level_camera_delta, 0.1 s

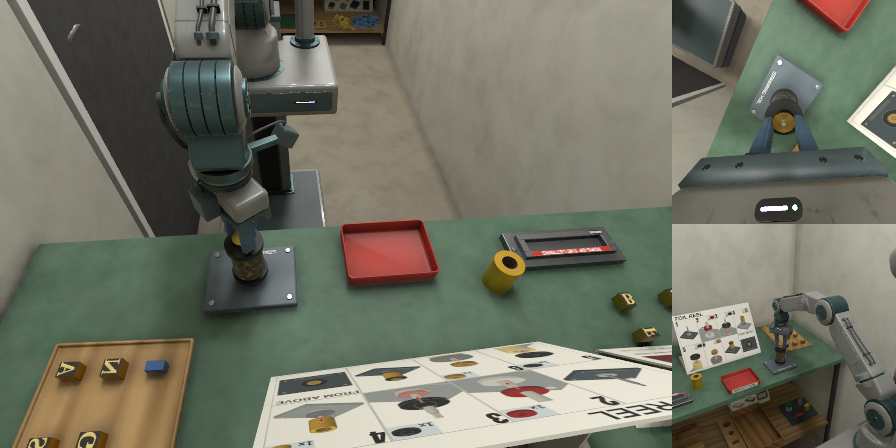R -121 434 332, -1 100 0, 67 1 -74, 30. Camera 562, 3 77 64, 100 -4 0

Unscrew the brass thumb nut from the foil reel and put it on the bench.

R503501500500447499491
